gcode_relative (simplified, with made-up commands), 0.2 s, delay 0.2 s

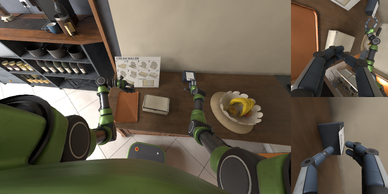R 805 -325 77, 98 5 -17, 17 1 99, 30, tips 0 -24 146, 12 23 146, -12 23 147. L 532 190 191, 17 -68 -71, 17 -69 70, 0, tips 0 -1 141, 12 2 144, -12 3 143. Base. Camera 101 12 849, 50 9 -86, 18 -98 0

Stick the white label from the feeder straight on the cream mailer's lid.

T1 G91 G1 X7.6 Y1.5 Z0.2 A0.0 B0.0 C0.0 S29.8
T2 G91 G1 X-0.4 Y0.0 Z0.2
